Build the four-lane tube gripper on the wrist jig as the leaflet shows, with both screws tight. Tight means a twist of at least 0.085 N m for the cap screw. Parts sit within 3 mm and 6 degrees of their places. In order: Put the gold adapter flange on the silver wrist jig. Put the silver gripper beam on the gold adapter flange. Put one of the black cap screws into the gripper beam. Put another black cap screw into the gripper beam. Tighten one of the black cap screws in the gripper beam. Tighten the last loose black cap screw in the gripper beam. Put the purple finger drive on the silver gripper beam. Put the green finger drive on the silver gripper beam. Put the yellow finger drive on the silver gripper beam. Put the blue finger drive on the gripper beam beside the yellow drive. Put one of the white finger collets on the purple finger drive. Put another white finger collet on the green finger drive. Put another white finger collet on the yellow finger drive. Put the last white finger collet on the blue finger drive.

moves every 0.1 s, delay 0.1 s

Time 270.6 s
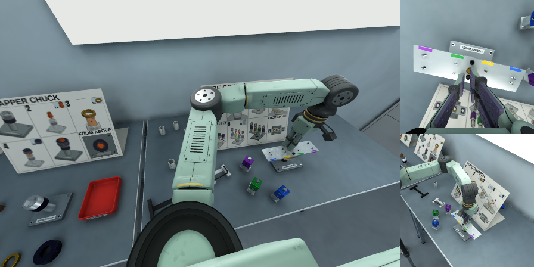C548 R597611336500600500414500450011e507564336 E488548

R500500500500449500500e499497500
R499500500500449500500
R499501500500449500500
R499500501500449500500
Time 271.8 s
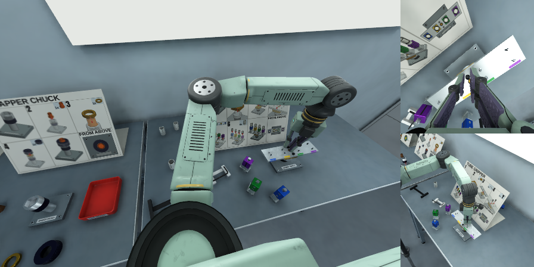C548 R596611336500600500593500464011e506556335 E488548

R500500499500448500500
R500500499500449500500
R500500500500460500500
R500500500500480500500
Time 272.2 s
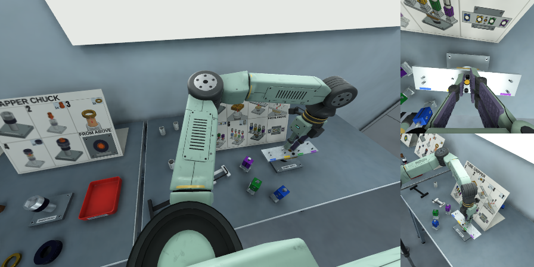C548 R596611336500600500593500537011e506551334 E488548

hold
hold
hold
R500501500499501500489
hold
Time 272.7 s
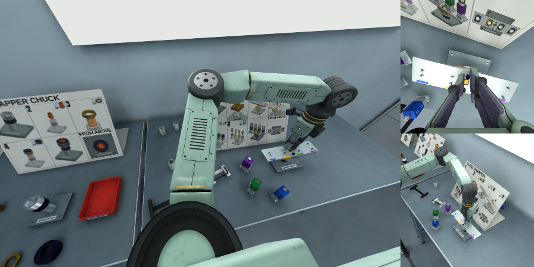C548 R596611336500600500589500546011e506550333 E488548

R500501500500500500500
R500500500
hold
hold
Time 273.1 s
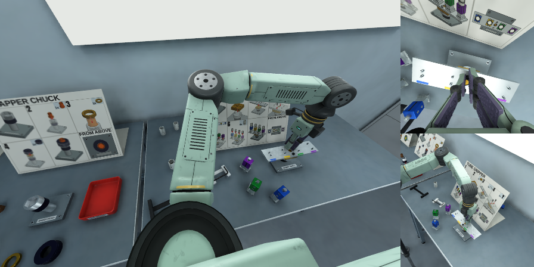C548 R596611336500600500589500546005e506550333 E488548

hold
R500500500500514500500
R500500501500528500500
R500500500500534500500
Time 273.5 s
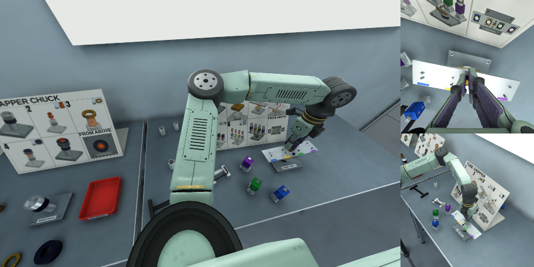C548 R596611336500600500592500539005e506550333 E488548

R500500500500533500500
R500500500500525500500
R500500500500517500500
R500500500500512500500
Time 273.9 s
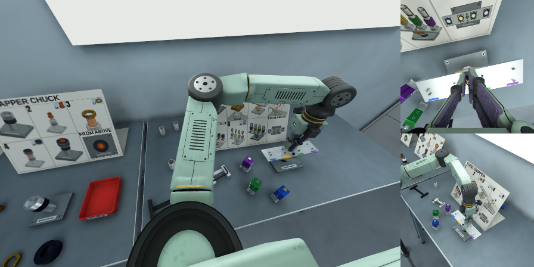C548 R596611336500600500600500496004e506553334 E488548

R500500500500496500500
hold
hold
hold
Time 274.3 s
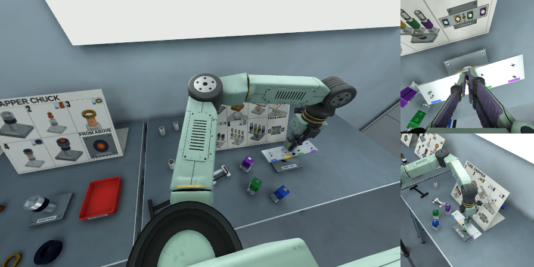C548 R596611336499600500600501494004e506553334 E488548

hold
R500500500500502500500
R500500500500504500500
R500500500500504500500
R500500500500504500500
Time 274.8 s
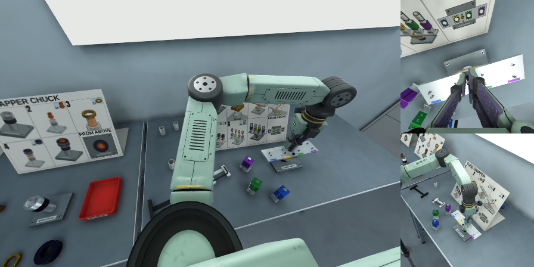C548 R596611336499600500600501491004e506553334 E488548

R500500500500505500500
R500500500500505500500
R500500500500505500500
R500500500500505500500
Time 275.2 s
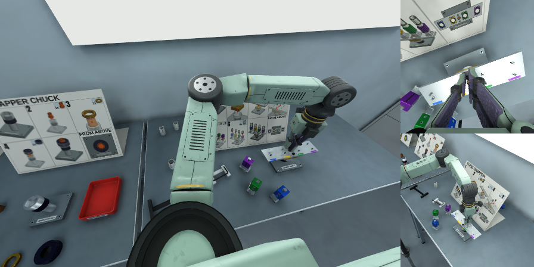C548 R596611336500600500599500485004e506553334 E488548

R500500500500504500500
R500500500500503500500
hold
R500500500500502500500
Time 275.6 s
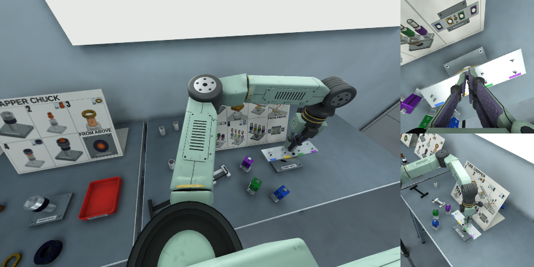C548 R596611336500600500598500480004e506553334 E488548

R500500500500502500500
R500500500500502500500
R500500500500503500500
R500500500500505500500
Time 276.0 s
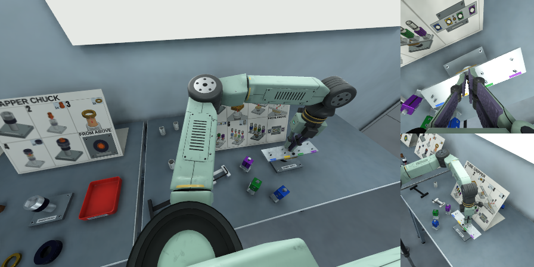C548 R596611336500600500597500478004e506554334 E488548

R500500500500504500500
R500500500500503500500
hold
R500500500500502500500
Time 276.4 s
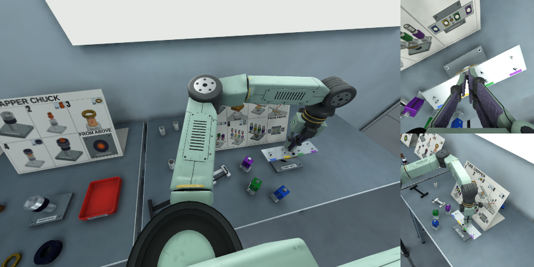C548 R596611336500600500596500473004e506554334 E488548

R500500500500502500500
R500500500500502500500
R500500500500503500500
R500500500500504500500
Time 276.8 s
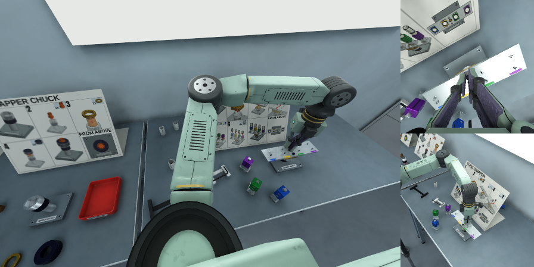C548 R596611336500600500596500471004e506554334 E488548

R500500500500504500500
R500500500500503500500
R500500500500502500500
R500500500500502500500
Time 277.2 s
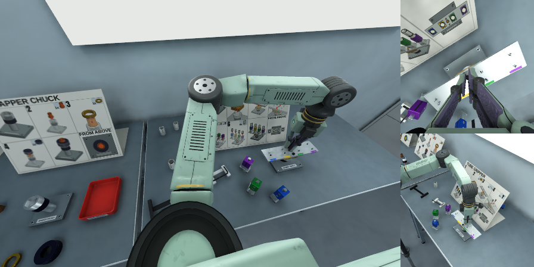C548 R596611336500600500594500466004e506554334 E488548

R500500500500502500500
R500500500500502500500
R500500500500504500500
R500500500500504500500
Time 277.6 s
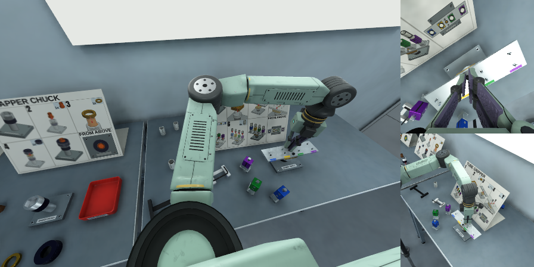C548 R596611336499600500593501463005e506554334 E488548

R500500500500503500500
hold
hold
R500500500500503500500
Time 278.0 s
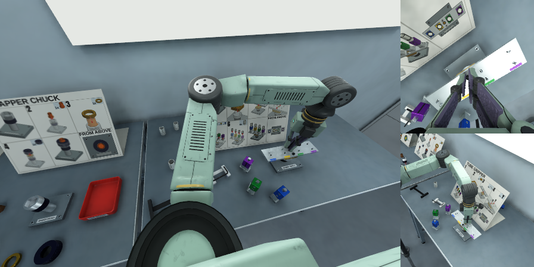C548 R596611336499600500592501461005e506554334 E488548

R500500500500506500500
R500500500500508500500
R500500500500508500500
R500500500500507500500
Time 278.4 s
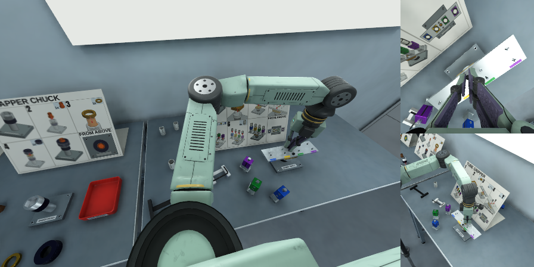C548 R596611336499600500589501454005e506555335 E488548

R500500500500507500500
R500500500500508500500
R500500500500508500500
R500500500500507500500
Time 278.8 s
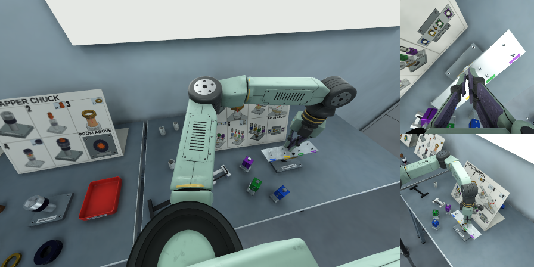C548 R596611336499600500583501445005e506555335 E488548

R500500500500507500500
R500500500500508500500
R500500500500508500500
R500500500500507500500
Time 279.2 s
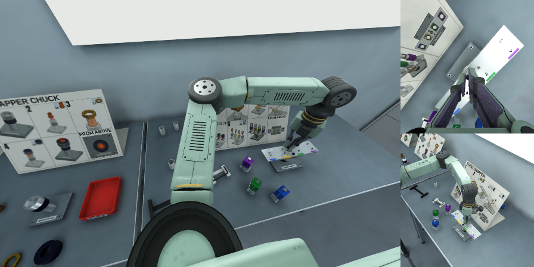C548 R596611336499600500576501435005e506556335 E488548

R500500500500507500500
R501500500500507500500
R501500500500506500500
R501500500500504500500
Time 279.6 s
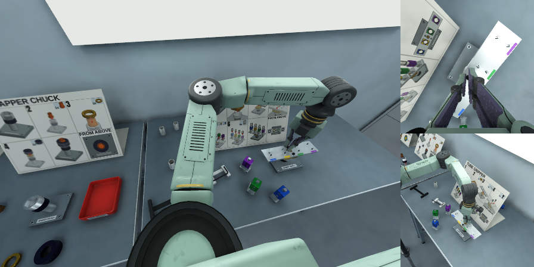C548 R596611336499600501570501428004e506556335 E488548

hold
hold
R501500499499500499514
R501500499499500499505
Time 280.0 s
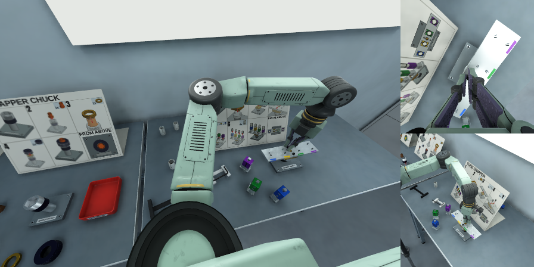C548 R596611336499600501568501427003e506556335 E488548

hold
R501500499500500500500
hold
hold
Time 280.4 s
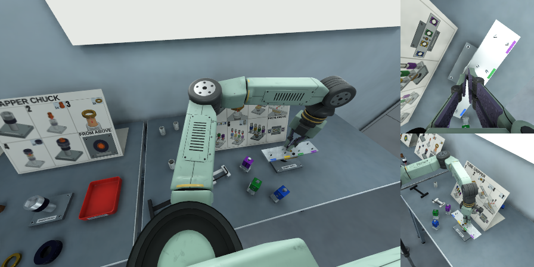C548 R596611336499600500568501426003e506556335 E488548

hold
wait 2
R501501499
hold
hold
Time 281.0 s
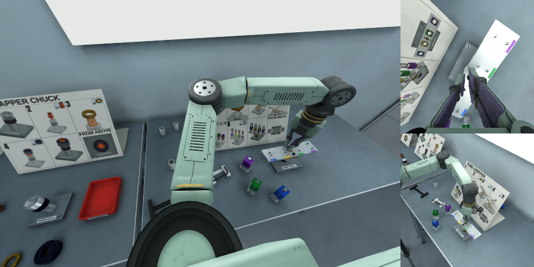C548 R596611337499600500568500426009e506556335 E488548

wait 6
R502500499
R502499499
R502497499
R501495499
R501494499
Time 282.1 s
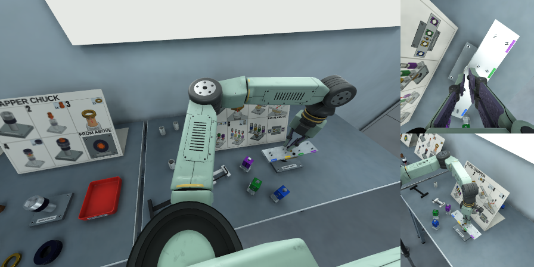C548 R596611336499600500568501426010e506556335 E488548

R501493499
hold
hold
hold
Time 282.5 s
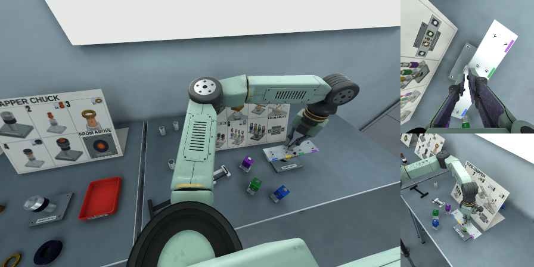C548 R596609336499600500568501426010e506555335 E488548

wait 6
R500499500
R500500500
R500501500
R500501500
R500501500
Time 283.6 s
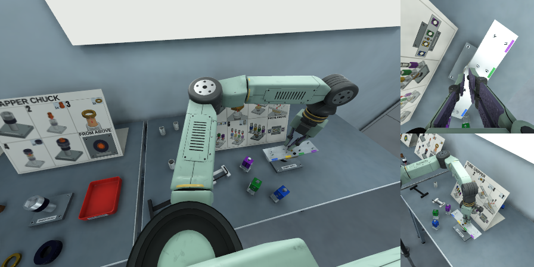C548 R596610336499600500568501426010e506556335 E488548

R500501500
R500501500
R500501500
R500501499
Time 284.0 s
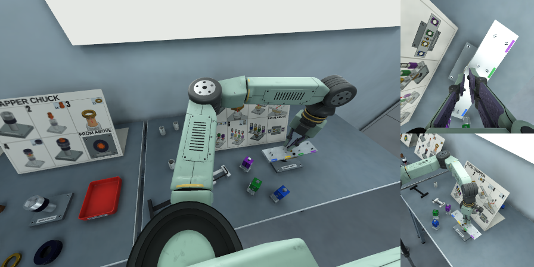C548 R596611336499600500568501427010e506556335 E488548

R501502499
R501503499
R501504499
hold
R501505499
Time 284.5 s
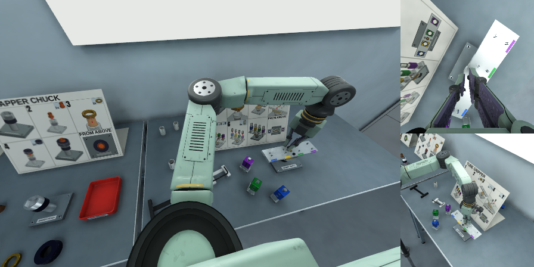C548 R596611337500600500568500427009e506556335 E488548

hold
hold
hold
hold
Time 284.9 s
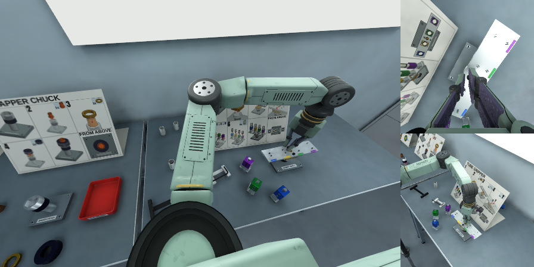C548 R596611337500600500568500427009e506557335 E488548

hold
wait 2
R500500500
hold
hold
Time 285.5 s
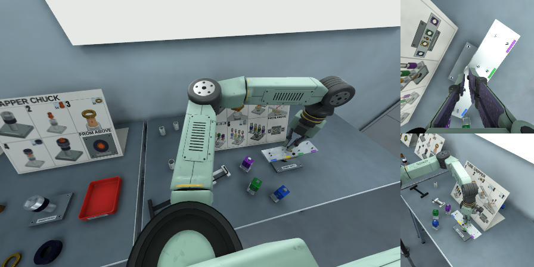C548 R596611337500600500568500427010e506556335 E488548

hold
R500500500
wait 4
R500501499500500500506
R501503499
R502504498
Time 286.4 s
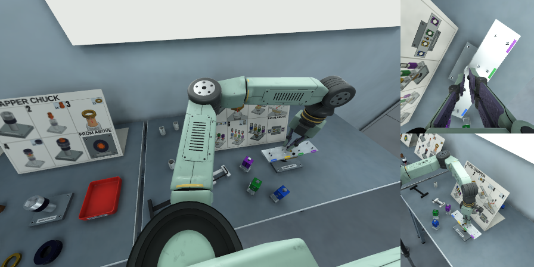C548 R596611337499600501568501427011e506556335 E488548

hold
hold
hold
R502503498
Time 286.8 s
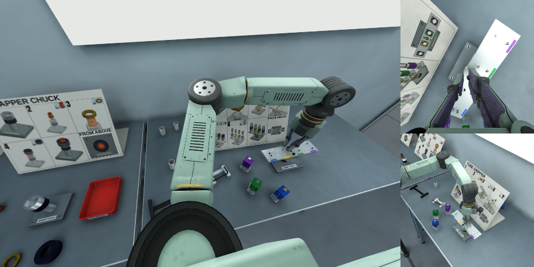C548 R596611336499600500568501427014e506556335 E488548

hold
R502502498
hold
hold
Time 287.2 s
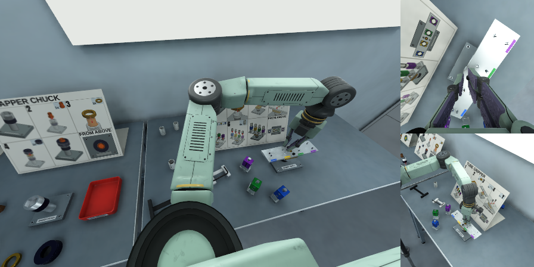C548 R596612336499600500568501427014e506556335 E488548

hold
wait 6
R502502498500504500500
R502502498500508500500
R502501498500509500500
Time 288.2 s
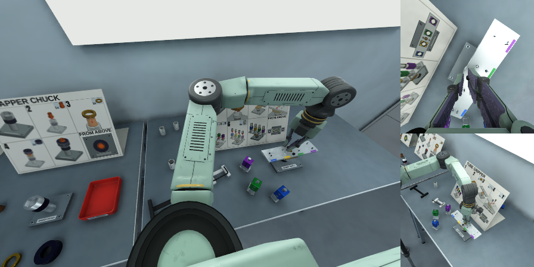C548 R596612336499600500566501425014e506556335 E488548

R501501498500509500500
R501501499500510499500
R501501499499511499500
R501501499499510500500
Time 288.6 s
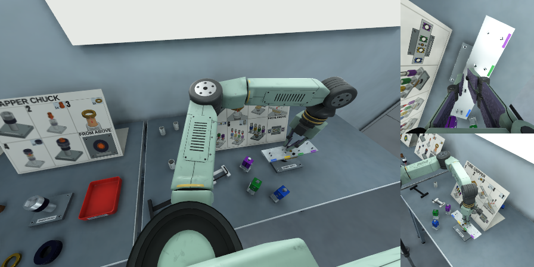C548 R596612336499600501555501416014e506557335 E488548

R501501498500509500500
R501501498500507499500
R501501499500505499500
R501501499499504500500
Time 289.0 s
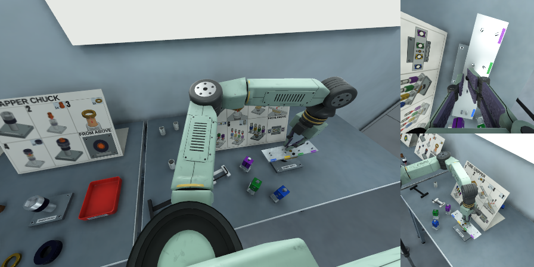C548 R596612336499600501546501411014e506557335 E488548

R501501499499504500500
R501501499500504500500
R501501499500504499500
R501501498500506499500
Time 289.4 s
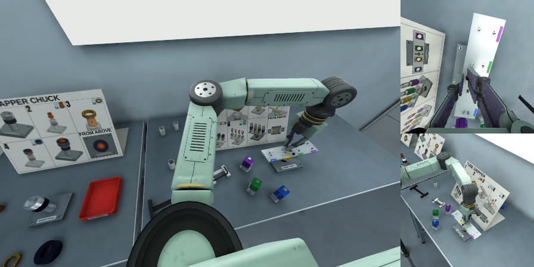C548 R597612336499600500541501409014e507558335 E488548

R501501499500508500500
R501501499499506500500
R501501499499503500500
hold
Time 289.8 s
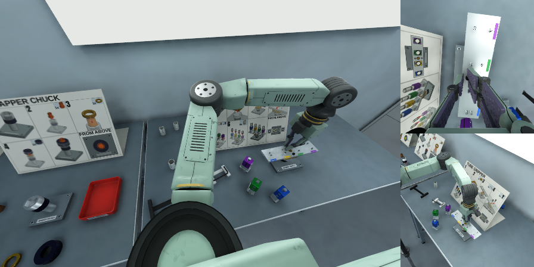C548 R597612336499600500533501406014e507558335 E488548

hold
hold
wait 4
R500501499500506499500
R501501499500512499500
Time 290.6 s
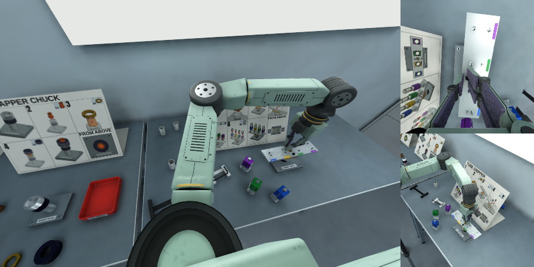C548 R597612336499600500532500405014e507558335 E488548

R501501499500515500500
R501501499500515500500
R501501499500514500500
R501502499499515500500
